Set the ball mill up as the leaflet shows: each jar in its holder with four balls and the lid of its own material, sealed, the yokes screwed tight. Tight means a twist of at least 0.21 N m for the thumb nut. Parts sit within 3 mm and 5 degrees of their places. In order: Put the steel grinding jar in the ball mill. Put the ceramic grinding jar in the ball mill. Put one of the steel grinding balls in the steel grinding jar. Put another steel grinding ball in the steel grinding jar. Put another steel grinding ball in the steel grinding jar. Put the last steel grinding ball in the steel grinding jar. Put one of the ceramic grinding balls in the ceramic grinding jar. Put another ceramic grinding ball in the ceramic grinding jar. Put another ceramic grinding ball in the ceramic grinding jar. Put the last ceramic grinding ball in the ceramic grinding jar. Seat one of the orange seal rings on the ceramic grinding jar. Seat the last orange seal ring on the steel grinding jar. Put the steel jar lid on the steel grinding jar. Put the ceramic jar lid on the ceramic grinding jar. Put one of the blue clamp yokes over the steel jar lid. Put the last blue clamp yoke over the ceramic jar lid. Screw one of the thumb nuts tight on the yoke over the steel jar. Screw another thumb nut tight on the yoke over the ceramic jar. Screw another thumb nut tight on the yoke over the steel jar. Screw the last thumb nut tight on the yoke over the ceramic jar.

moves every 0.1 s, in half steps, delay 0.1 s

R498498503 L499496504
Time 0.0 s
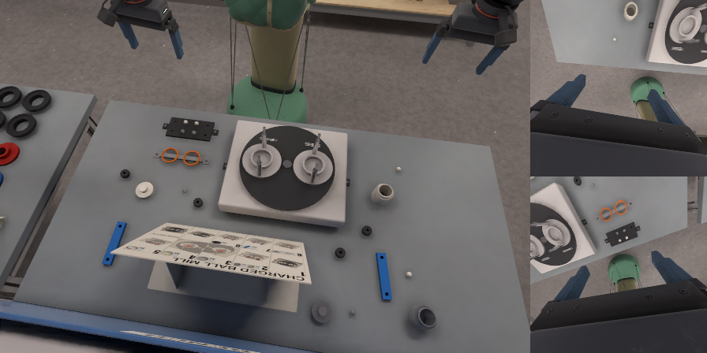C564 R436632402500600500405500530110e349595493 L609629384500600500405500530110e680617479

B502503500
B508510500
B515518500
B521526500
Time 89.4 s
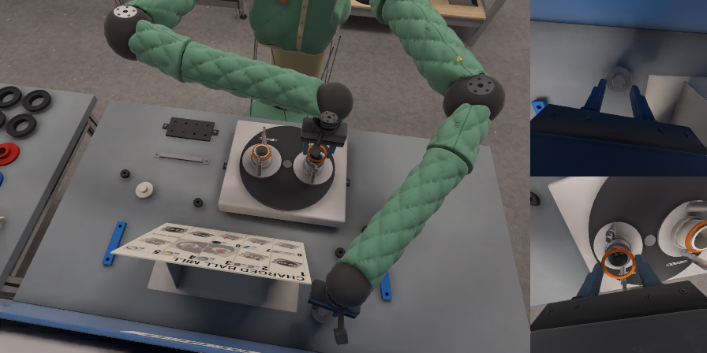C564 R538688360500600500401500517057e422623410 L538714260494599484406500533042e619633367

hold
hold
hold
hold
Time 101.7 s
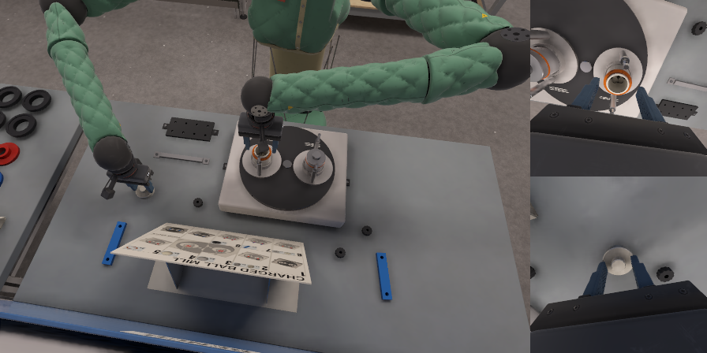C564 R404722350500600500401500516042e356642466 L498689366500600500401500517066e622609371

L501520506
L502506501
hold
hold
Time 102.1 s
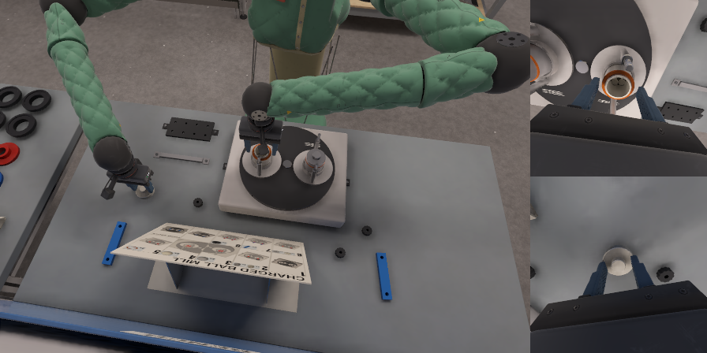C564 R404722350500600500401500516042e356642466 L498694367500600499401500517066e622610371

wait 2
L502496501500500500460
L502496501500500500460
L503498502500500500460
L503498502500500500460
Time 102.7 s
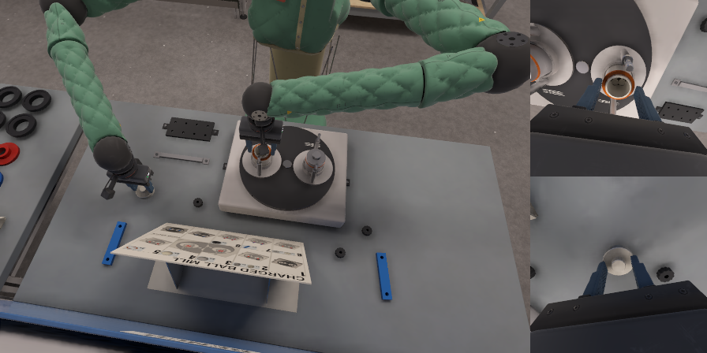C564 R404722350500600500401500516042e356642466 L498693367500600500401500517046e622610371

L503498502500500500490
L503498502500502500490
L503498502500506500490
L503498502500508500500
L502498501500512500500
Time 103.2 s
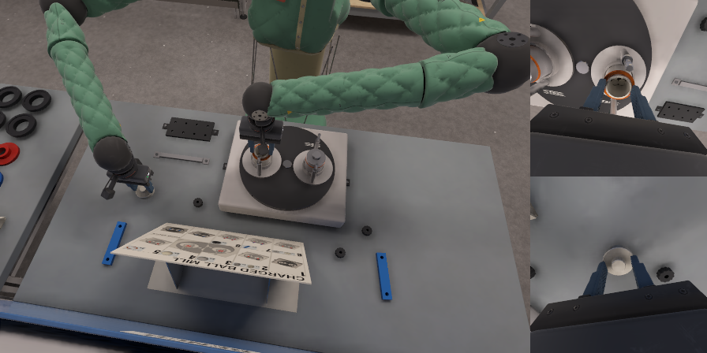C564 R404722350500600500401500516042e356642466 L499693367500600499402500518045e622611371

L502498501500516500500
L503498502500518500500
L503498502500516500500
L502498501500514500500
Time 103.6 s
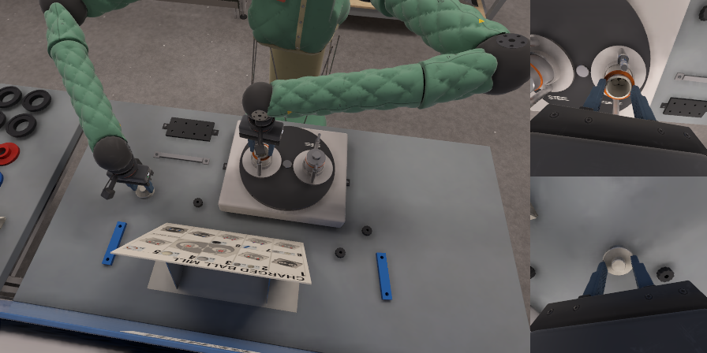C564 R404722350500600500401500516042e356642466 L499693367500600499404500529045e622611371

L503498502500512500500
L503498502500510500500
hold
hold
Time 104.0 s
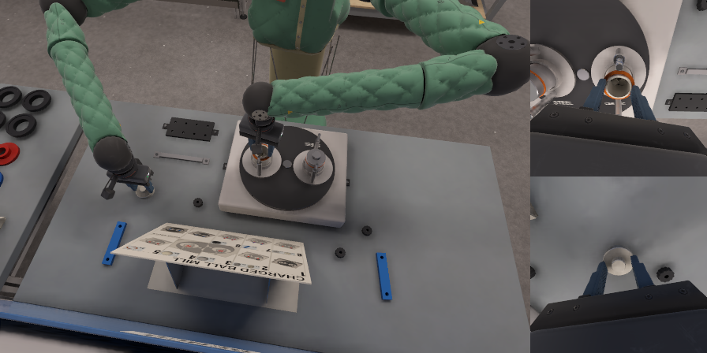C564 R404722350500600500401500516042e356642466 L499693367500600499407500537045e623612371

R502496501500500500460 L502498504500500500525
R502496501500500500460
R502496501500500500464
hold
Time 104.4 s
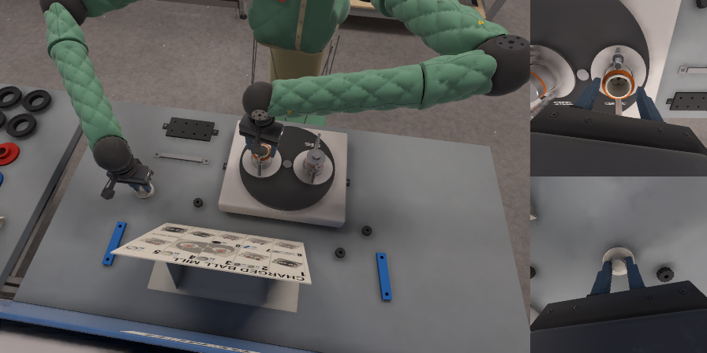C564 R404722350500600500401500516023e356642466 L498694367500600499407500538070e622612371

R503496502 L503496500
R515478504 L503474500
R529456505 L507446498502498501500e501478506
R557444509 L520424485500496500500
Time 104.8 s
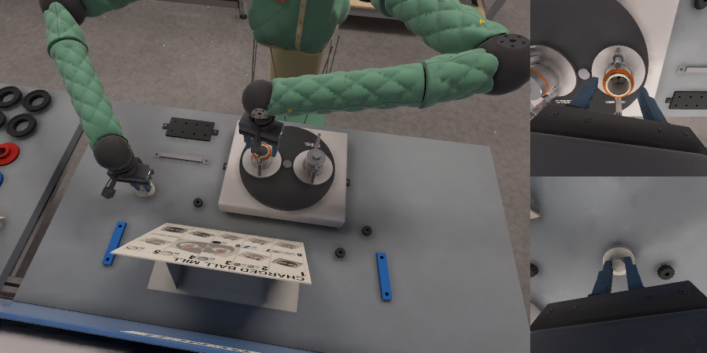C564 R406719351500600500401500516023e356642466 L498690367500600499407500538070e623611371

R583444517 L536418470500494500500
R599448519 L555440449500492500500
R602454516 L570476433500492500500e550510514
R605456516 L578508424500492500500e549520513
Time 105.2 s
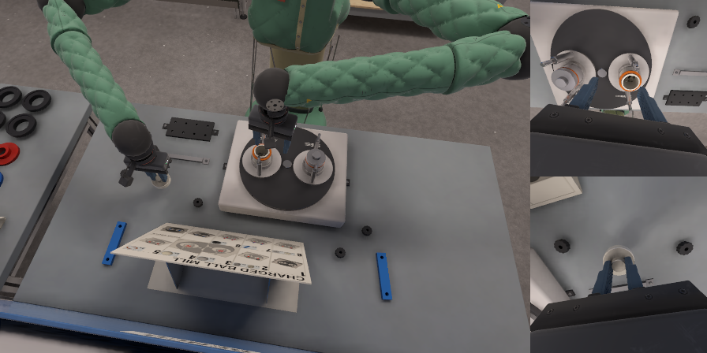C564 R423708354500600500401500516023e358637463 L507677359500600499406500533070e631605375

R599456516e530480458 L575526427500492500500
R599456519 L573532430500492500500
R601452520 L575534430500492500500e538534507
R601452520 L574534428498492499500e533528506
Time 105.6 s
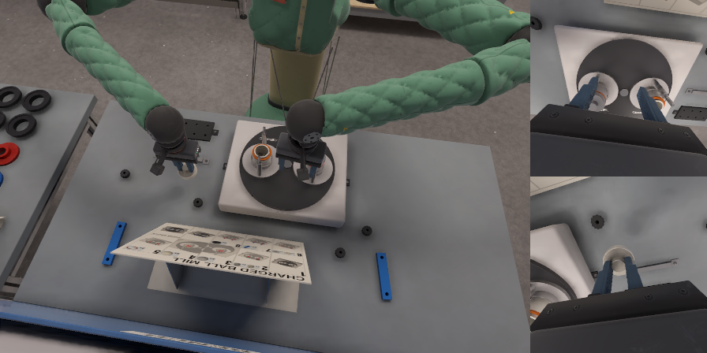C564 R445699357500600500401500516023e363632455 L524683342500600500404500528070e643611379

R598454521 L571536431498492499500e525530504
R598458521 L574538428500492500500e522534504
R598456518 L572534427500492500500e516530502
R598456518 L570534430498492499500e514532501
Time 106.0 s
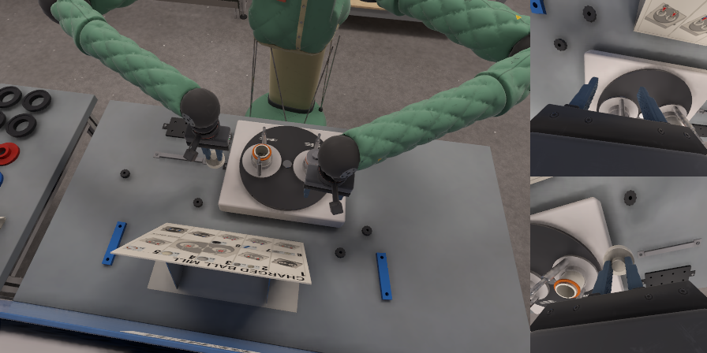C564 R467690361500600500401500516023e371626446 L540691326500600501402499522070e652616382

R601454520 L570536430498492499500e510528500
R598460521500502500500 L571534429498492499500e504526498
R595468521 L570532430498492499500e501530496
R576492516 L569534432498492499500e501532496
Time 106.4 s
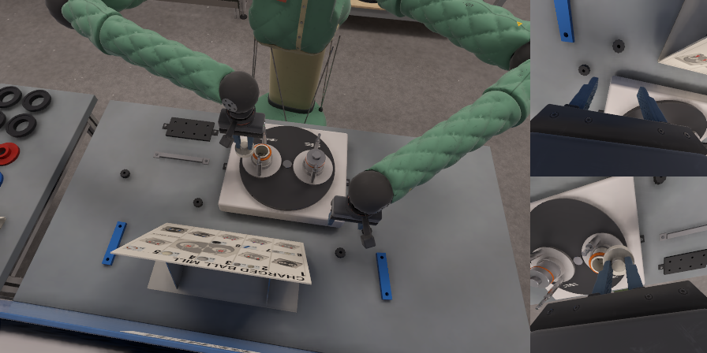C564 R489682365500600500401500516023e382620436 L556699310500600501401500516070e657621384

R550520511 L570534430498492499500e493526492
R524528508 L571536429500492500500e489524491
R506518505 L568534429499494502500
R499506504 L566532435498494499500
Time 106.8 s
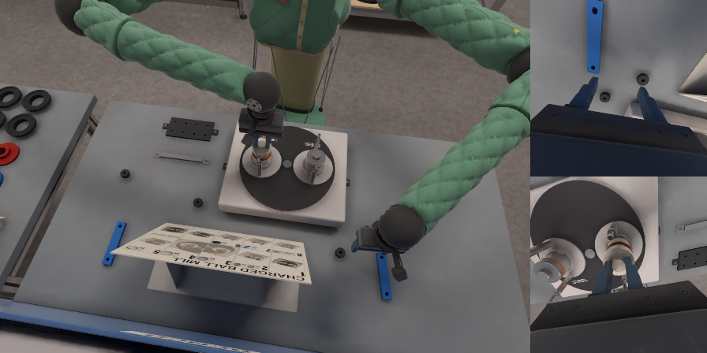C564 R499686367500600500401500516023e389621430 L572708294500600501400499510070e659626384

L565536439498492499500
L546538457
L525534474e472524481
L507518491498498499500
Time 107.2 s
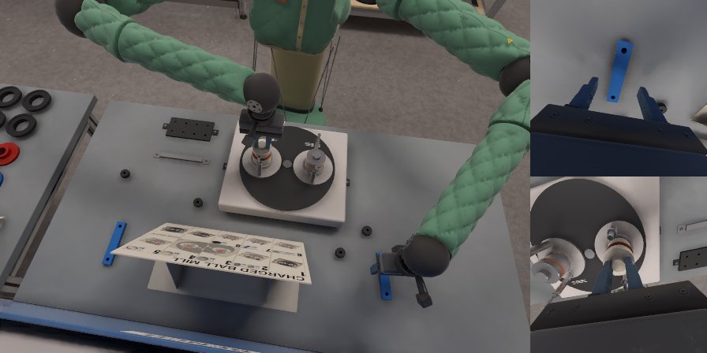C564 R499686367500600500401500516023e389622430 L584717282500600501400500506070e658632383

L501504498
R498498503
hold
hold
L499496504
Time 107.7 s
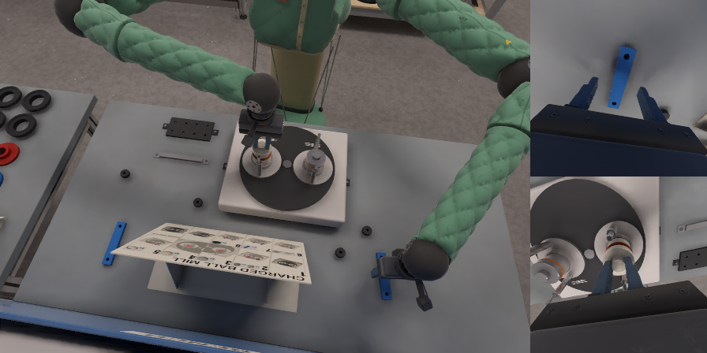C564 R499686367500600500401500516023e389621430 L585719281500600501400500505070e657632382

hold
R498496503
hold
hold
